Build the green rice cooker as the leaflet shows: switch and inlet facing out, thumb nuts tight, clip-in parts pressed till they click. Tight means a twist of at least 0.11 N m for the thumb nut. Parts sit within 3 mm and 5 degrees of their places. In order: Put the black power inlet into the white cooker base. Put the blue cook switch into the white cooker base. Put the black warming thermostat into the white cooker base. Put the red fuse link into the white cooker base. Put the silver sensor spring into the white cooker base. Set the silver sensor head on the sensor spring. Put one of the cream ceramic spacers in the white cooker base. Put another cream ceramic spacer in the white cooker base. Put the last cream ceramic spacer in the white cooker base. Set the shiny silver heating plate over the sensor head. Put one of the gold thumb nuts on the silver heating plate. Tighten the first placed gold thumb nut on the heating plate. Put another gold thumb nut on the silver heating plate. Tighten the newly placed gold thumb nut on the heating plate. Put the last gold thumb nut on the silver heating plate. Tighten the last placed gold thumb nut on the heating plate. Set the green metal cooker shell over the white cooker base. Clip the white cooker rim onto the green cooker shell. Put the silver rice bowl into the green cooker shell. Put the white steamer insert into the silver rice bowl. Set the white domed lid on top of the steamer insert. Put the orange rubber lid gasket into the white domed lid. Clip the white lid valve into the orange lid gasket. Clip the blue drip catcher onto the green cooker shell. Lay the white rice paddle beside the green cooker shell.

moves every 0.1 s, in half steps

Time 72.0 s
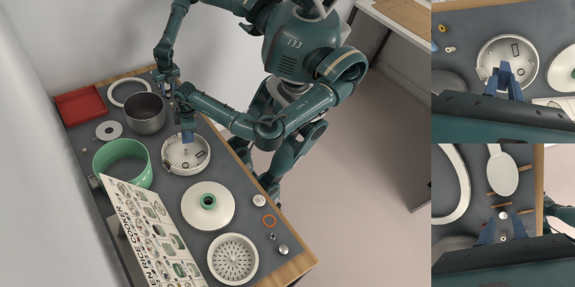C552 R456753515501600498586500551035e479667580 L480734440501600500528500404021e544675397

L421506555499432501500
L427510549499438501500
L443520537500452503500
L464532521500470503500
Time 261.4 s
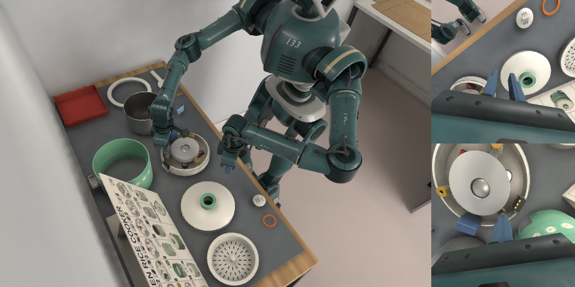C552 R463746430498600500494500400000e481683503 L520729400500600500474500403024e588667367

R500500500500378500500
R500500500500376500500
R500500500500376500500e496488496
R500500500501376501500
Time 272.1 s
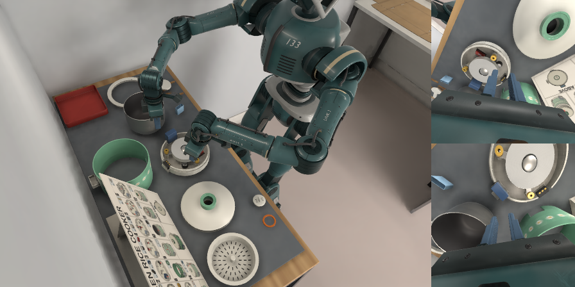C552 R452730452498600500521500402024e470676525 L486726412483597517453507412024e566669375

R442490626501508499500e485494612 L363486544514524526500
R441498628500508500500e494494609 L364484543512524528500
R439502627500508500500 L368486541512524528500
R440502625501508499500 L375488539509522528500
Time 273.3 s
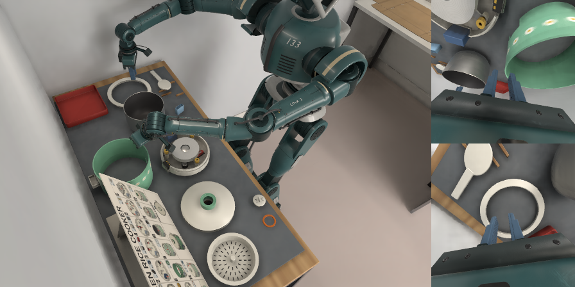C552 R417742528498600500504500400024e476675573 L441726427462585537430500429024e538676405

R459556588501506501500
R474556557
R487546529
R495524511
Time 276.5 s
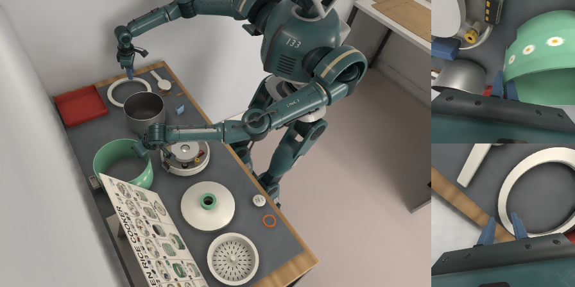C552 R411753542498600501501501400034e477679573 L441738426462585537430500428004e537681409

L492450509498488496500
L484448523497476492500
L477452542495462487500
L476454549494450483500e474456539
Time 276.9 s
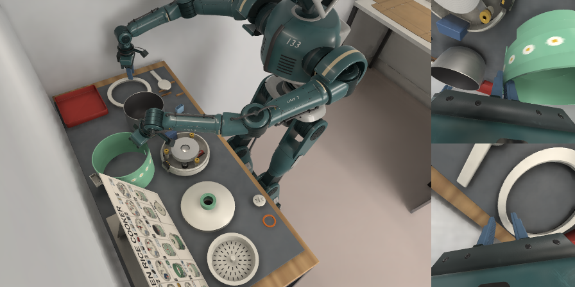C552 R411753542498600501501501400034e477679573 L438729430462588529444503417004e535675411

L480456550492442485500e474452542
L487460546493440488500e477456542
L497466541493440490500
L505474535491438495500
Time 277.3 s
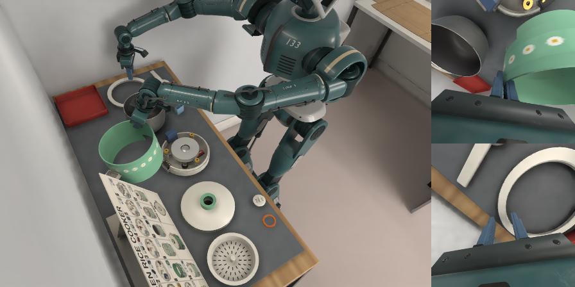C552 R411753542498600501501501400034e477680573 L436721440464593509484503401004e530666420

L515480531491436497500
L522484526492436500500
R500500500 L529486519492436503500
L536488514492436506500
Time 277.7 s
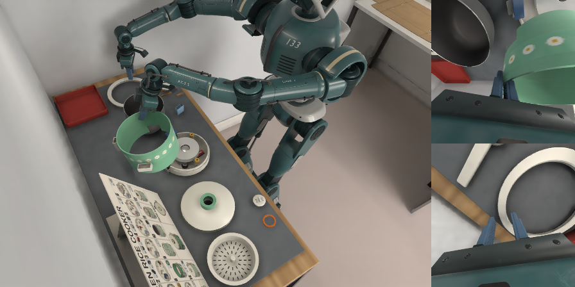C552 R411753542498600501501501400034e477680573 L440717445466593486530497405004e529662423

L546488507492436509500e499476499
L555486502491438513500e503472494
Re499496499 L561490497489442515500e505478489
L561498494489448515500e502486489
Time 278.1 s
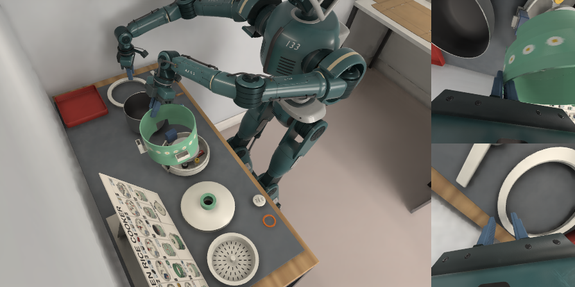C552 R411754542498600501501501400034e477680573 L452715445468588465569496427004e530658421

L551506493493458513500
L537528493495474509500
L518526498497486503500
L508516500
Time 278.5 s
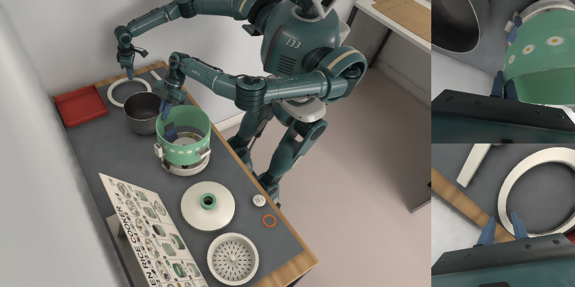C552 R411753542498600501501501400034e477679573 L459719444470585456583500444004e530658419

hold
hold
hold
L501502501497502497500
L501506501496504496500
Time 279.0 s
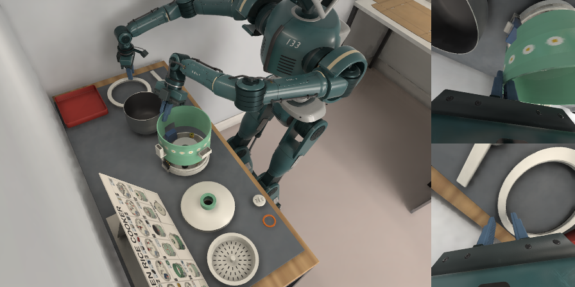C552 R411753542498600501501501400034e477679573 L460719444470585456583500444004e530659419

L501516501496504496500
L501526501
L501528501
L503522500
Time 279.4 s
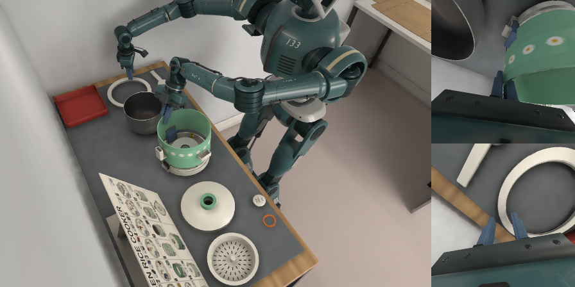C552 R411753542498600501501501400034e477679573 L460724444471584455582498443004e530662420

L501512499
hold
L500498500
hold
hold
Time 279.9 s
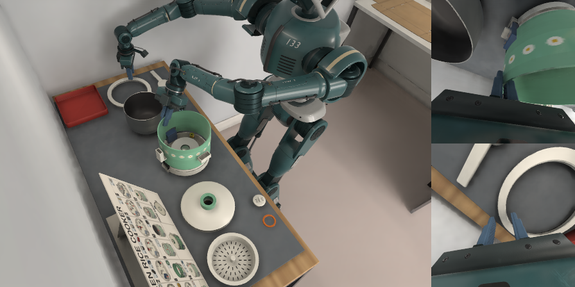C552 R411753542498600501501501400034e477679573 L460726444471584455582498443004e530663420

hold
R501512501 L505492494506500503500
R501522501499502499500 L510488490510500507500
R501524501 L510494490
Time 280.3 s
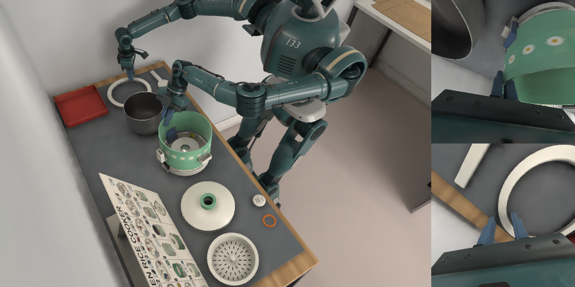C552 R411756542498600500500500400034e477680572 L461725443468585459582504443004e531662416

R500518500500500500500 L506506497501500501500
R501518501 L502508504
R501518501 L497506506499500499500
R500512500 L496506504497500497500
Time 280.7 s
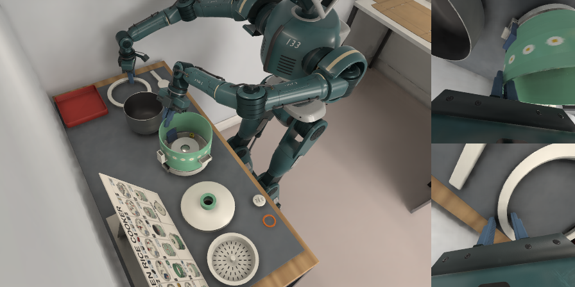C552 R411760542498600500501500400034e477682571 L461726443467585459582504443004e532663415

L496508507496500496500
L497508506494500495500
L499510504
L499510501498500496500
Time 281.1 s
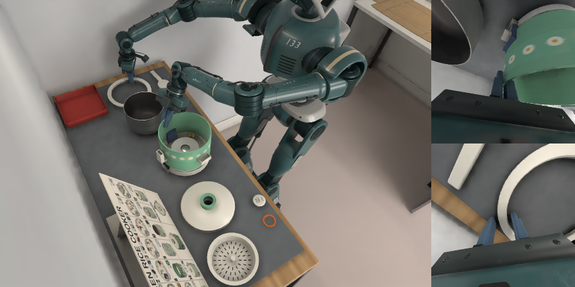C552 R411760542498600500501500400034e477682571 L460728444470584456582499443004e530664419

L500512500498500496500
L500512500
hold
L500510497
hold
L500508497
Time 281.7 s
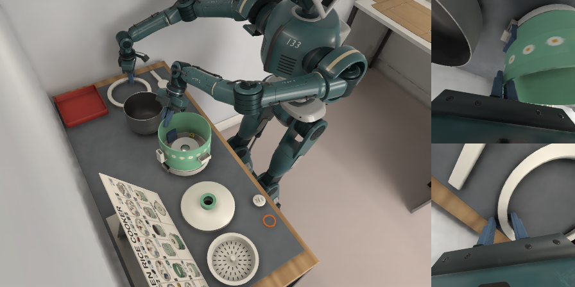C552 R411760542498600500500500400034e477682571 L460728445470584454582498443004e530664421

L500502497
L500494497
L500486497
L501480499e503484494
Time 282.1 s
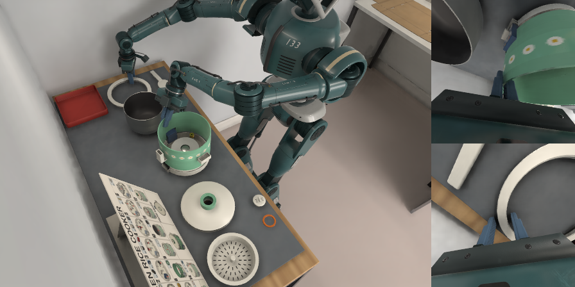C552 R411760542498600500501500400034e477682571 L460727444471585456582499443004e530664420

Le501486499
hold
L500498500
hold
L501496499
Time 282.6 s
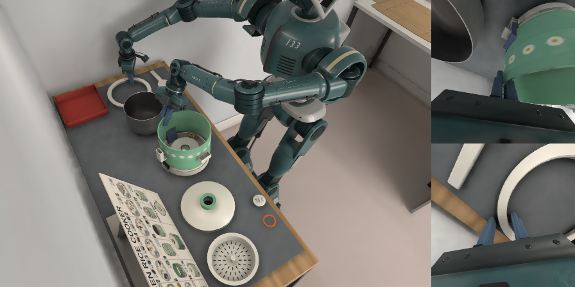C552 R411760542498600500501500400034e477682571 L460726444471585456582499443004e530662420

L505494494503500503500
L508492491506500508500
L508498491
L503506497
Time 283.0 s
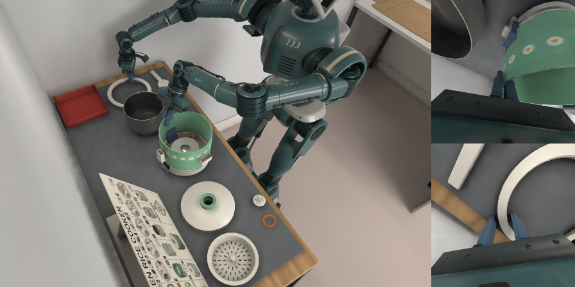C552 R411760542498600500501500400034e477682571 L461725443467585459582504443004e532662415

L500508503500500497500
L497506506
L497506506497500497500
L497508506496500496500
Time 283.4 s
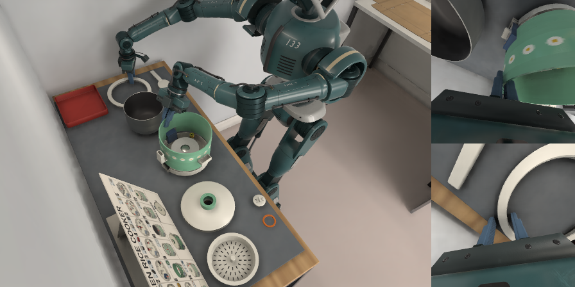C552 R411760542498600500501500400034e477682571 L461727443468585459582503443004e531663416

L496508504494500495500
L497508503494500495500
L499510501496500496500
L500510500497500497500
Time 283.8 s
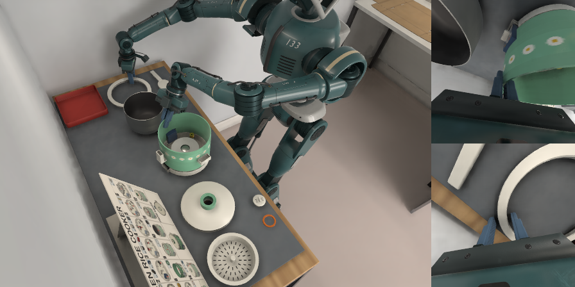C552 R411760542498600500501500400034e477682571 L460729444470585456582499443004e530664420

L500506500497500497500
hold
hold
hold
hold
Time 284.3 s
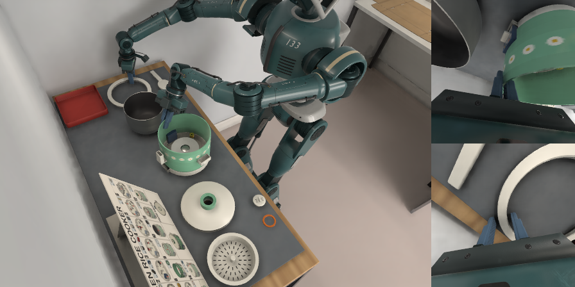C552 R411760542498600500501500400034e477682571 L460730444470584455582498443004e530665420

R500500500500500500466 L500500500500500500516
hold
hold
hold
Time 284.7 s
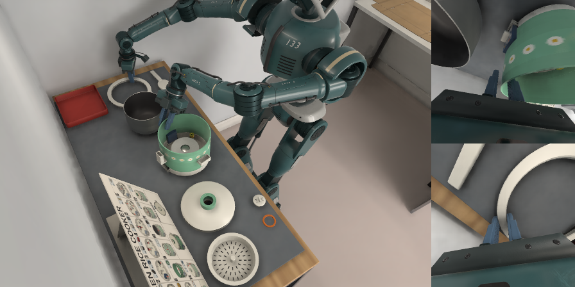C552 R411760542498600500500500400018e477682571 L460730444470584455582498443020e530665420

hold
hold
R500496500 L500496500
R500478500 L500476500
R503454497 L501452499e501466493
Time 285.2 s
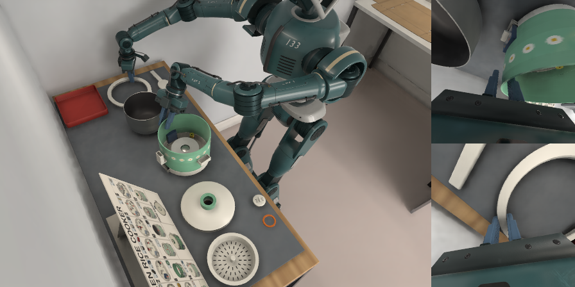C552 R411759542498600501501501400017e477682571 L460728444470584455582498443020e530664420

R505426491 L507428490501502499500
R509404487 L515418475503502497500
R515388481 L536444438505506491500
R522380474 L556478402508508488500e553480394
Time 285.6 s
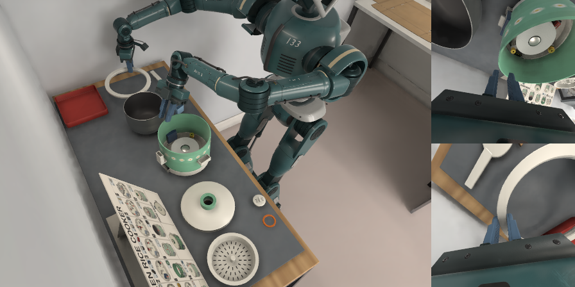C552 R413740540498600500501500400017e478674576 L463714439472586458580497441020e533655412

R541398453 L568506380511510485500e571488383
R561424429e500478508 L568512377511510485500e581494390
R575452411e499482499 L568514380511512485500e587502401
R579466401 L567514385511512485500e586508414
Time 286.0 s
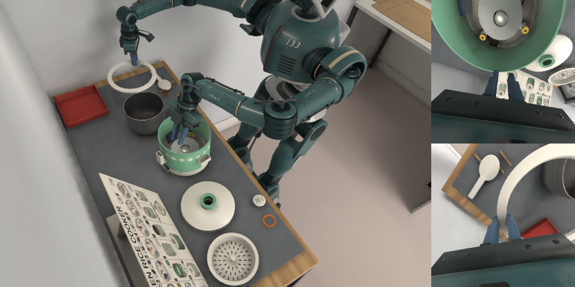C552 R424723526497600501500501400017e478669579 L477715413477591466575494434020e549654388

R584478398 L568526386512510484500e588510426
R583478397 L567534385511510485500
R583476397 L567538385512510487500
R583476397 L567540387512512487500
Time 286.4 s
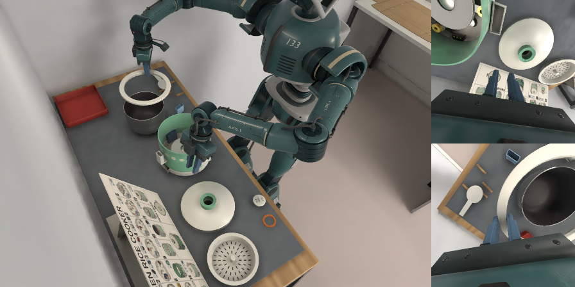C552 R441718505498600501500501400017e475670572 L491722389484596476569493428020e568657374

R584482398 L566542386511512488500e579520465
R584488398 L566544386511512488500e573518472
R584494398 L566544386511512488500e563514480
R584496398 L566544386512512490500e552514486
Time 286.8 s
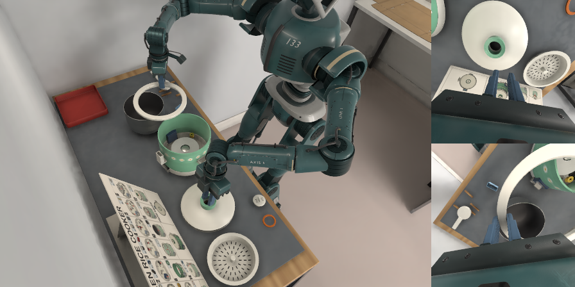C552 R458715484498600501500501400017e470671557 L504731366491598485562494421020e583661368

R582494398 L566542386512512490500
R579494401 L567542387512512490500
R569502414e500498412 L564542393512510490500
R558512429 L558542403511510491500
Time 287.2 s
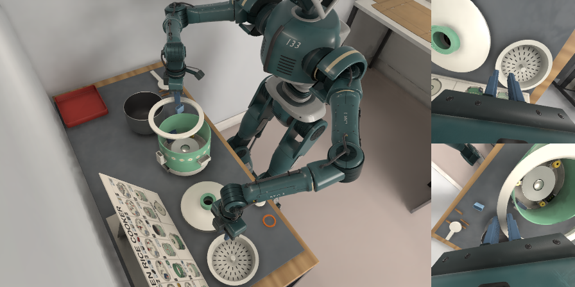C552 R474715463498600501500501400017e468672537 L518740342497600495555498416020e589666366

R538522453 L542546429507508493500
R520530475 L525550455504506496500
R508522491 L511532480
L504512493
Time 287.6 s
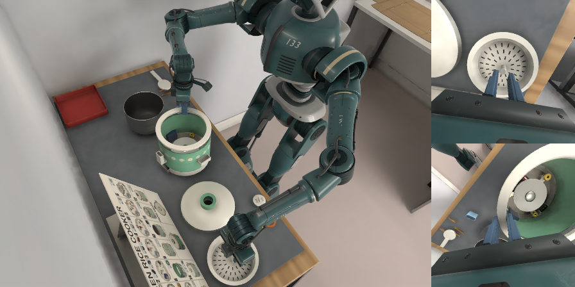C552 R480720457498600501500501400017e469674530 L524749331501600500551500414020e586671368

hold
hold
R500496500506500500500 L499500501500500500508
R501494501510500501500
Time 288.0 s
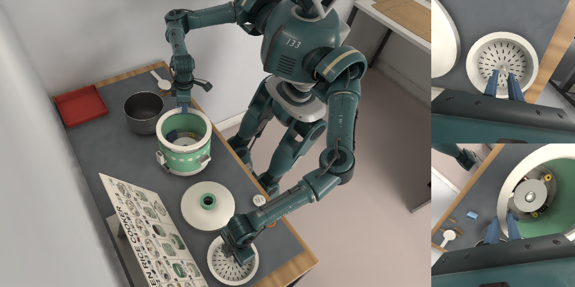C552 R480720457498600501500501400017e469674530 L524749331501600499551499414021e586671368

R503500500
R500508500
R499510499500500500500 L500498500
R498508496
